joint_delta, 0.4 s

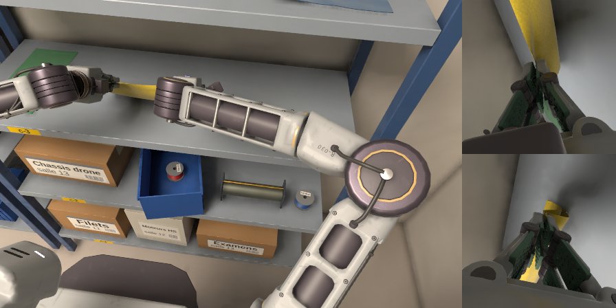R joints 130 33 -113 110 -113 67 -6, 652 -68 467, 80 -1 -60, -60 -1 -80, 3. L joints 112 54 -94 117 58 -73 -21, 650 176 469, 81 -1 -59, -59 1 -81, 3. Torso joints 192. Camera 12 -230 1032, 62 6 -78, 13 -99 3

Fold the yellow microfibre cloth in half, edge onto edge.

R488514491565506520543497 L492528474563512485531503
